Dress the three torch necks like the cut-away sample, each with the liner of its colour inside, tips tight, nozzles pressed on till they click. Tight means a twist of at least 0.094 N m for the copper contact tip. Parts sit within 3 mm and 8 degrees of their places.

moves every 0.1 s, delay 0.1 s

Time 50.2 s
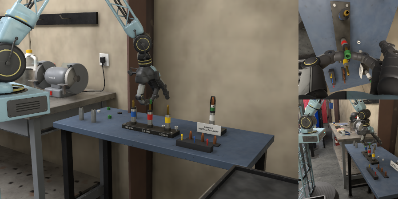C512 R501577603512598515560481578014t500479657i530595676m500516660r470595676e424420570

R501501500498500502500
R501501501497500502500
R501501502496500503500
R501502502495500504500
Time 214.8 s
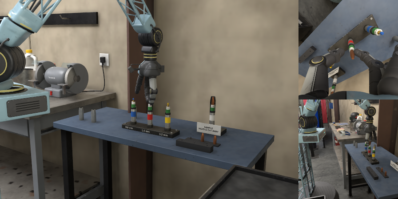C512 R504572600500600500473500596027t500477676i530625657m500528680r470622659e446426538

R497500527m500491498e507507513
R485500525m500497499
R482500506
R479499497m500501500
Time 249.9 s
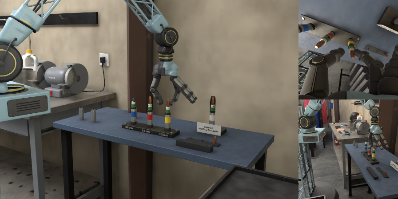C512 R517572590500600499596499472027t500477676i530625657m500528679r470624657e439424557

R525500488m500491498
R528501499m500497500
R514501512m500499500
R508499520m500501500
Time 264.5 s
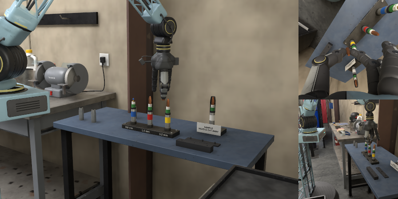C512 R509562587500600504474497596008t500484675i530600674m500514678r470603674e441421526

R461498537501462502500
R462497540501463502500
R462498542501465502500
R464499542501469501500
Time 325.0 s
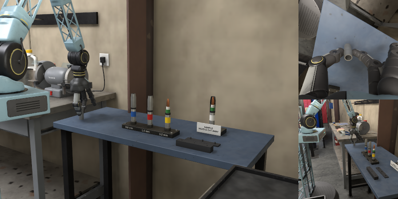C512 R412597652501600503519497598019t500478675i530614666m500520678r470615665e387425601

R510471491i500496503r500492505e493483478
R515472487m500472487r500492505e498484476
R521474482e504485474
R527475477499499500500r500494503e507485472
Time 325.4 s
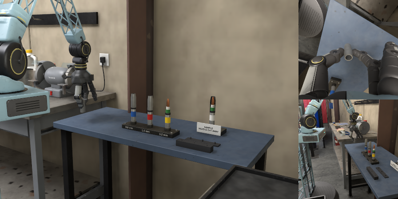C512 R418584647501600503519497598018t500478675i530608670m500519678r470605672e386418591

R531476473
R536478469i500499500r500495502
R539480466r500495502
R541482465500499500500
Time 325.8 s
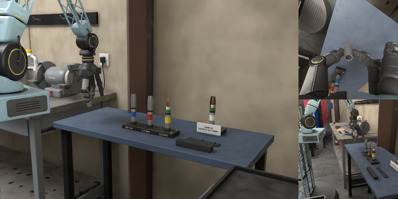C512 R430576636501600503518497598018t500478675i530607671m500519678r470599674e390412580

R542483465i500495503r500497501
R544483466i500493504r500498501
R545483467
R546484469499499499500
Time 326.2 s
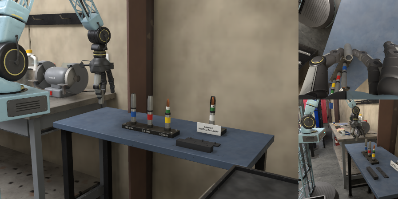C512 R447569622500600503517497599018t500478675i530602673m500519678r470595676e396409570

R546484471i500498501
R547484473
R548483474500499500500e513501493
R550484475i500498501
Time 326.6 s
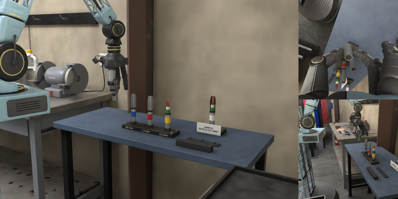C512 R465563611501600503515497599018t500478675i530600675m500519678r470595676e401409565

R551484477
R551484479
R551484481499499500500
R552485482
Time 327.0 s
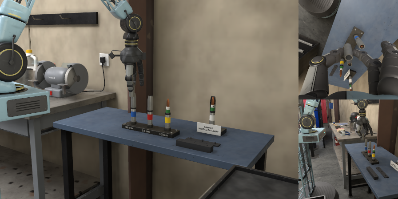C512 R486556602500600503514497599018t500478675i530598675m500519678r470595676e409411563

R552486483500499499500
R552488483
R549490484
R544495486
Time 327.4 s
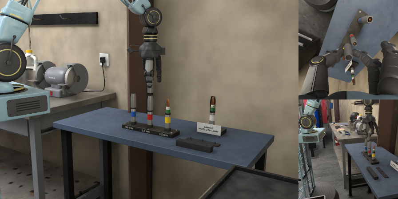C512 R506551595500600503513497599018t500478675i530598675m500519678r470595676e419415563

R535501489
R526507491
R517512494
R509514497
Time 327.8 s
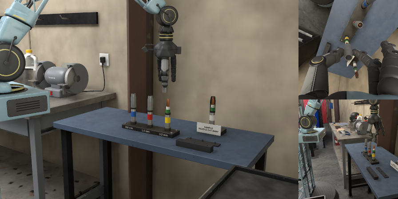C512 R521552590500600503513497599018t500478675i530598675m500519678r470595676e427419565

R503511499500499500500e505505506
R500505500
hold
R499500499500500499500
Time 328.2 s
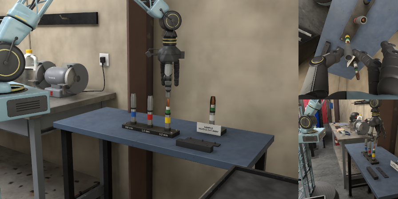C512 R521555590500600503512497599018t500478675i530598675m500519678r470595676e429421566

R500500499
hold
R500501500t500521491m500467484
R500507500501501501500t500524489i500499500m500463481
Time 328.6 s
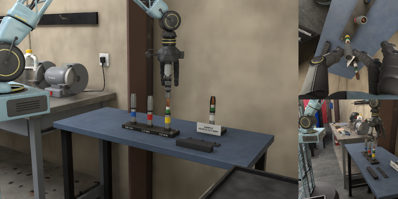C512 R521556590501600503512497599018t500478675i530598675m500519678r470595676e429421566

R500515500502501501500m500462480
R500520500i500499500
R500520500t500524489i500498501
R499517501
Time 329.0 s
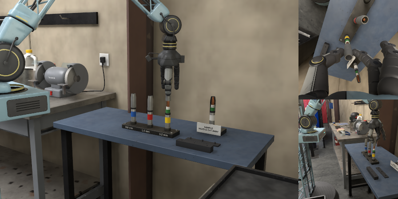C512 R521563590500600504513496599017t500478675i530596676m500519678r470595676e432423567

R500515500
R500512500
R500509500
R500507500
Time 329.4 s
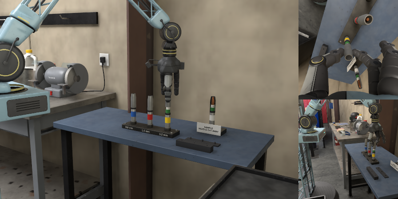C512 R521568590500600504513496599017t500478675i530595676m500519678r470595676e435425568

R500508500
R500510500
R500512500
R500512500
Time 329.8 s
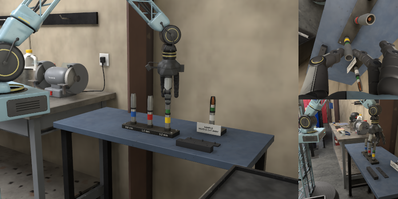C512 R522570590500600504513496599017t500479674i530595676m500520677r470595676e436426568

R499514500
R499516500
R499514500
R499511500
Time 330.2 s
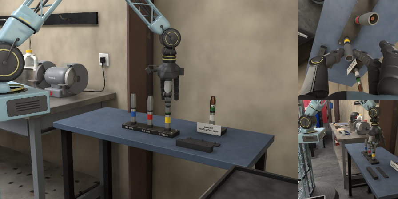C512 R521574590500600504513496599017t500479674i530595676m500520677r470595676e438428569

R499508500
R500505500
R500502500
R500501500
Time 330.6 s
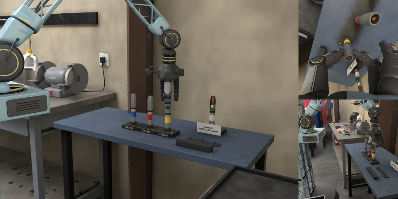C512 R521574590500600504513496599017t500479674i530595676m500520677r470595676e438428569

R500499500
hold
hold
R500499500
R500498500
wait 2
R500499500t500512496m500479492
R500500500t500501500m500499500
Rt500499500m500501500
R500501500
Rt500500499m500500499
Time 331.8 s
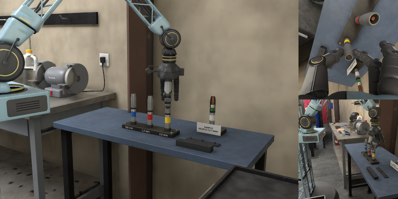C512 R521574590500600504513496599022t500476675i530595676m500522678r470595676e438427569

R500499500t500499499
R500493500t500495500i500502499m500504500r500502499
R500485500t500491500i500515491m500509500r500515492
R499474499t500492501i500518489m500508500r500520489
R499464499t500496501i500519488m500504500r500519488
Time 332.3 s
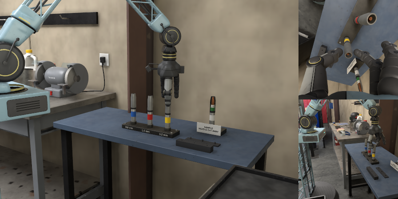C512 R521566590500600504513496599038t500469675i530610668m500530678r470611668e435425567

R500455500i500516489r500515489
R501450501r500510492e478485493
R501453501i500506495r500507494e480487494
R500461500i500503497
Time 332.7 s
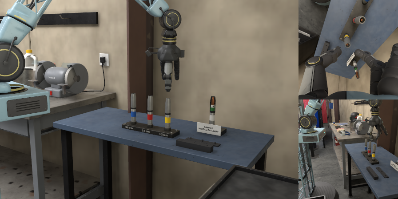C512 R521549590501600505513495599038t500468676i530622659m500530678r470623659e426419564

R500471500
R500480499
R500490500i500501499
hold
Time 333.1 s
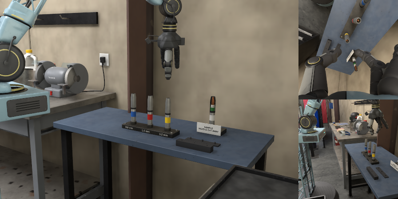C512 R521540590500600504513496599038t500468676i530624657m500530678r470624657e423416562

hold
hold
hold
hold
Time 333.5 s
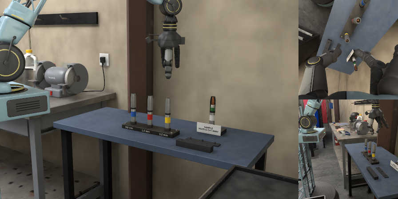C512 R521540590500600504513496599038t500468676i530624657m500530678r470624657e423416562

hold
hold
hold
hold
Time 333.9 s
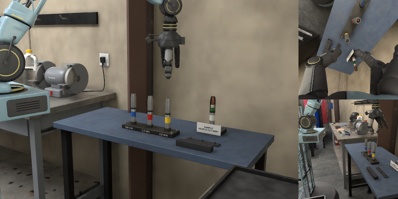C512 R521540590500600504513496599038t500468676i530624657m500530678r470624657e423416562

done
